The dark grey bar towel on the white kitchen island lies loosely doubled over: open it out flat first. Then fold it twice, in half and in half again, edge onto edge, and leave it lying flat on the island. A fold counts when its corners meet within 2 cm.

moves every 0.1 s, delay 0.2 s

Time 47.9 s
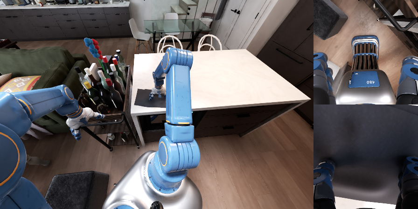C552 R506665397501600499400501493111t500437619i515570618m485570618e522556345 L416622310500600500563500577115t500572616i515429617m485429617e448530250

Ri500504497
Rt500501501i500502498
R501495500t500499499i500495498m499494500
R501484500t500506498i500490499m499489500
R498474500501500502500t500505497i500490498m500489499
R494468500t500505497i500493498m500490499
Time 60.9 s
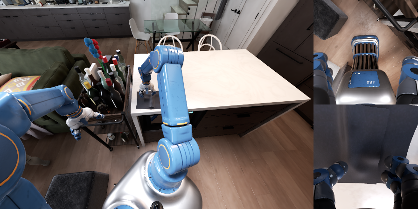C552 R483655396501600500400501495056t500460616i515539618m485538618e512552342 L416622310500600500563500577115t500572616i515429617m485429617e448530250

hold
hold
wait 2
R500507500500500501500
R501514500
R502516500500500501500
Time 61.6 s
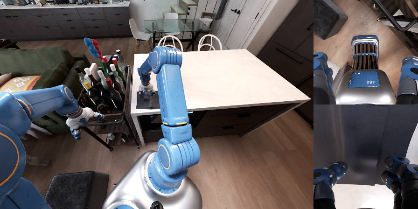C552 R482656396501600500400501495057t500459616i515539618m485538618e511554343 L416622310500600500563500577115t500572616i515429617m485429617e448530250

R502515500500500502500
R501512500
R500509499
R500505500
hold
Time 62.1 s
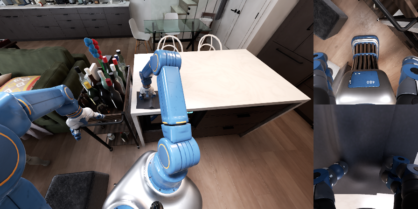C552 R483664396498600499400498495057t500459616i515539618m485538618e511558346 L416622310500600500563500577115t500572616i515429617m485429617e448530250

hold
hold
hold
R500502499
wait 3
R501502500t500505501i500495500m500494500
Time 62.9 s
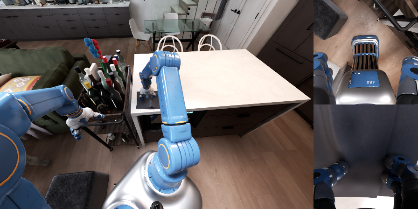C552 R482665396499600500400499495057t500460616i515539618m485538618e511559346 L416622310500600500563500577115t500572616i515429617m485429617e448530250

R502502500t500505500
R503502500500500502500i500495500
R503502500t500505500i500495500m500494500
R503502500500500502500t500505500i500495500m500494500
R503503500i500495500m500494500
R503503500499500502500t500504500i500495500m500494500
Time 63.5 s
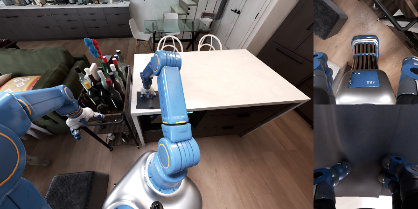C552 R484665396498600500400498495046t500464616i515534618m485532618e512558346 L416622310500600500563500577115t500572616i515429617m485429617e448530250

R503503499499500503500t500504501i500495500m500494500
R503503499500500503500t500504501i500495500m500494500
R503503499500500503500t500504501i500495500m500494500
R502504499500500503500t500505500i500494499m500494499
R502505500499500503500t500505500i500494500m500494499
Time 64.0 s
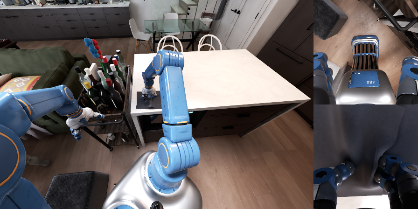C552 R486665396495600500400495495033t500470616i515528618m485525618e514558346 L416622310500600500563500577115t500572616i515429617m485429617e448530250

R503504500499500503500t500505500i500495500m500494499
R503504499500500504500t500504500i500495500m500495500
R502504499500500504500t500504501i500495500m500495500
R503503499t500503501i500495500m500495500
R502503499499499502500t500503501i500495500m500494502
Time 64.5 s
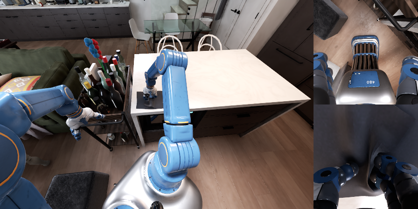C552 R487665397491600500401491495019t500478615i515521618m485518617e517558346 L416622310500600500563500577115t500572616i515429617m485429617e448530250

R502504499t500503501i500494500m500493503
R502504499500500501500t500503501i500494501m500493501
R502503499t500503501i500493502m500493499
R503504500t500504501i500492501m500494498
R504504500t500504501i500492500
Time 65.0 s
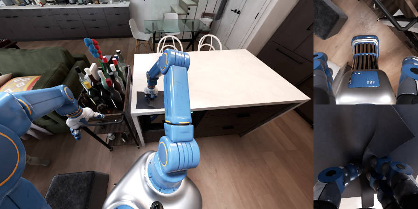C552 R489665397489599500401489495007t500484615i515515619m485511620e520558346 L416622310500600500563500577115t500572616i515429617m485429617e448530250

Rt500504501
Rt500505500i500499499
R502504499t500505500m500498499
Rt500504500
R500504499t500503498i500498499m500499500
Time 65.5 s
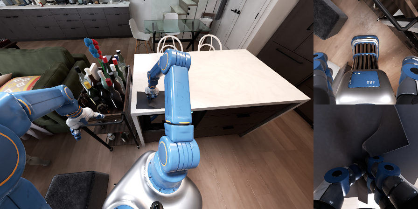C552 R490665397488599499401488495000t500489616i515509620m485508619e520558346 L416622310500600500563500577115t500572616i515429617m485429617e448530250

Rt500506496i500494498m500494498
Rt500509493i500491495m500491495
Rt500509494
Ri500493496
hold
hold
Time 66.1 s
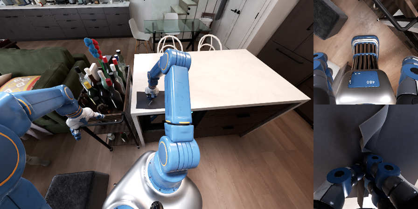C552 R490665397488599500401488495000t500492615i515505618m484504618e521558346 L416622310500600500563500577115t500572616i515429617m485429617e448530250

hold
R502494499500500497500
R503485499500500495500
R503475500500500493500
R506470500500501492500m501497498
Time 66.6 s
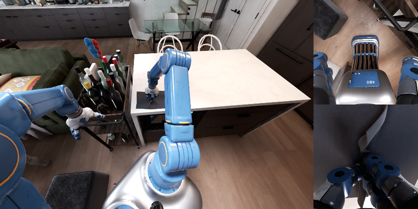C552 R490664396490599499401490495000t500493615i515505618m484503617e520557346 L416622310500600500563500577115t500572616i515429617m485429617e448530250

R509470500500501495500
R512475500500500498500
R509485500
hold
hold
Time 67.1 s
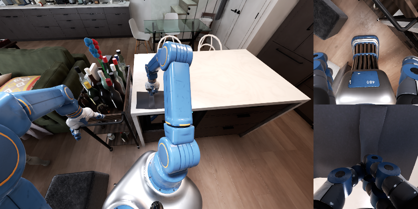C552 R494650397499600500400499496000t500494614i516504618m483502616e519549340 L416622310500600500563500577115t500572616i515429617m485429617e448530250

Rt500503499i499498499m502501501
Rt500500501i499501500m502504502
hold
Rm501503501
Rm502502501
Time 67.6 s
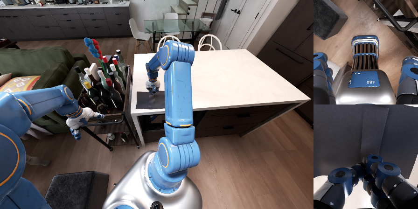C552 R495649397499600499400499496000t500494615i516505618m483503617e520548340 L416622310500600500563500577115t500572616i515429617m485429617e448530250

R500500500i499498499
R499503500t500492502i499506503m502509504
R497505500t500478503i499521503m502523503
R496506500t500469502i499528500m501530501
R496506500t500474499i500527497m500528497
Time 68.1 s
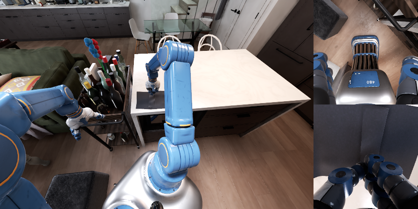C552 R494650397499600499400499496000t500491616i515508620m484507619e519548340 L416622310500600500563500577115t500572616i515429617m485429617e448530250

R497507500t500483498m500521497
R497507499t500491498
R496506499m500507499
R496506500
R496506500
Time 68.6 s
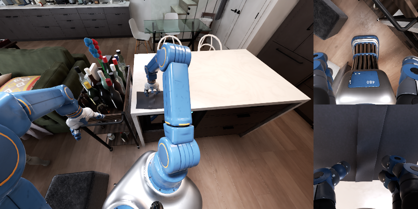C552 R492653397500600499400500496049t500463616i515535618m485535618e518551342 L416622310500600500563500577115t500572616i515429617m485429617e448530250

R496506500
R498504500
hold
hold
hold
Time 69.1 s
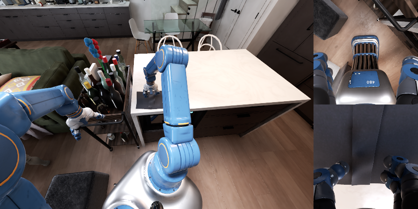C552 R491656397500600499400500496053t500461616i515537617m485537617e516553343 L416622310500600500563500577115t500572616i515429617m485429617e448530250

hold
R503506499500502500500t500497500i500503500m500503500
R506512498500504501500
R506516498500503501500
R504516499
R501514499
R500509500
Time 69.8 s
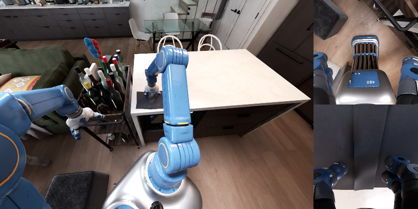C552 R492661396499600499400499499058t500459616i515539617m485539617e517554344 L416622310500600500563500577115t500572616i515429617m485429617e448530250

R500505500
hold
hold
hold
hold
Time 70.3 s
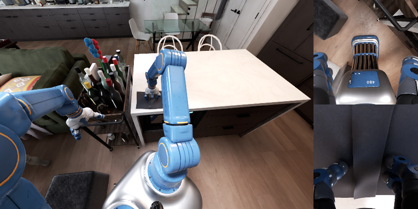C552 R493665396499600500400499499059t500459616i515540617m485540617e516557346 L416622310500600500563500577115t500572616i515429617m485429617e448530250

hold
R501502499
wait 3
R501502500t500505500i500494500m500494500
R503502500500501501500t500511500i500489500m500489500
R504502499t500512500i500488500m500488500
R504502499t500502500i500499500m500499500
R503503499t500505499i500496499m500496499
R503503500499500502500t500509498i500493498m500493498
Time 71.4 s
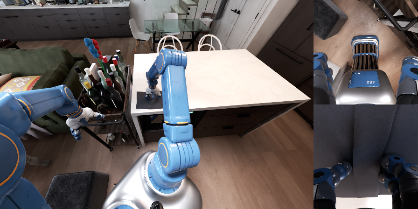C552 R494665396499600500400499500042t500467616i515532618m485531618e517557346 L416622310500600500563500577115t500572616i515429617m485429617e448530250

R504503500t500510497i500491497m500491497
R504503499
R503502499t500506498i500494498m500494498
R501502499
Ri500497500
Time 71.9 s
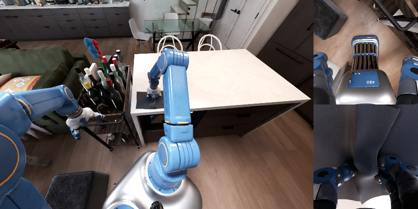C552 R496665396498600499400498500027t500475613i515525615m485525616e518557346 L416622310500600500563500577115t500572616i515429617m485429617e448530250

Rt500501500m500497500
Rt500500501
Ri500500501m500499501
Rt500498502i500501501m500500501
Rm500501501
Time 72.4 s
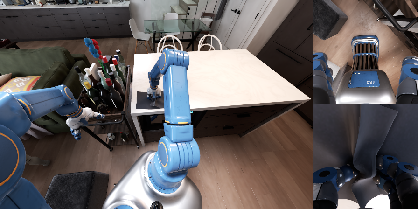C552 R496665396497600499400497500022t500478613i515522615m485523615e519557346 L416622310500600500563500577115t500572616i515429617m485429617e448530250

Rt500497502i500502501
hold
Rt500497502m500501501
hold
Rt500497502
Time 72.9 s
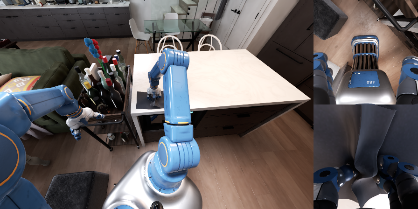C552 R496665396497600499400497500024t500477614i515524616m485523616e519557346 L416622310500600500563500577115t500572616i515429617m485429617e448530250

R502501499t500495502i500502501m500502501
R503500499t500491502i500506501m500506500
R504499500t500487502i500510501m500510500
R504498500t500488501i500510500m500510500
R504498500t500489501m500508500
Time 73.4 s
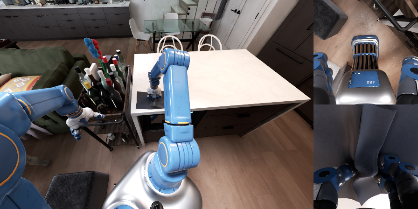C552 R497665396497600499400497500030t500474615i515526617m485526617e519557345 L416622310500600500563500577115t500572616i515429617m485429617e448530250

R504498500t500491500
R504498500t500493500
R504499499t500499500
Rt500502500
hold
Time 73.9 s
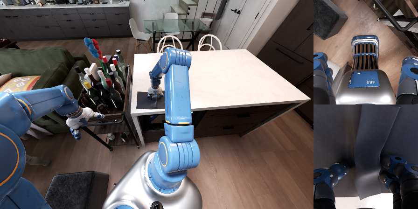C552 R499664396497600499400497500052t500460616i515535617m485535617e520556345 L416622310500600500563500577115t500572616i515429617m485429617e448530250

hold
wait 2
R500501500
R500502500
R500503500
R500503500
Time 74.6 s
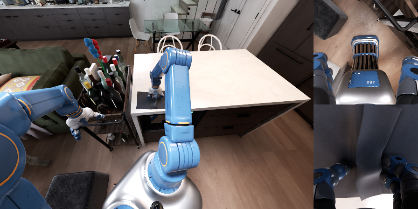C552 R499665396497600499400497500050t500463616i515535617m485535617e521556345 L416622310500600500563500577115t500572616i515429617m485429617e448530250

R500503500
hold
R500503500
Rt500500501
Rt500503500i500497500m500497500
R501503500t500504500i500496500m500495500
R503503500t500504500i500496500
R503502500t500504500i500496500m500495500
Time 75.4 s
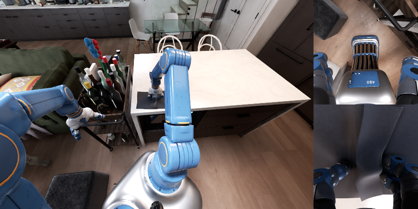C552 R499665396498600499400498500049t500463616i515535617m485535617e520556346 L416622310500600500563500577115t500572616i515429617m485429617e448530250

R503503500t500504500i500496500m500495500
R503503500500500502500t500504500i500496500m500495500
R503503500i500496500m500495500
R503503500t500503501i500496500m500495500
R503503500t500503501i500496500m500495500
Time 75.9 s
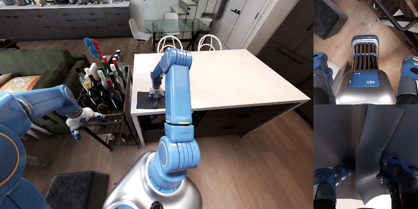C552 R501665397498600499400498500038t500469615i515530617m485529617e521556346 L416622310500600500563500577115t500572616i515429617m485429617e448530250

R503503500t500503501i500495500m500495500
R503504500500499502500t500503501m500495500
R503503500t500503501i500495500m500495500
R503504500t500503501i500495500m500495500
R503504500t500503501i500495500m500494500
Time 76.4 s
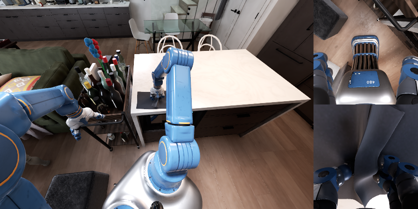C552 R502665397497600499400497500026t500475615i515525617m485523618e523556345 L416622310500600500563500577115t500572616i515429617m485429617e448530250

R503503500t500503501i500495500m500494500
R503503500t500503501i500495500m500494500
R504504500t500503501i500495500m500493502
R504504500t500503501i500494500m500492502
R504504500500500501500t500504501i500493502m500492501
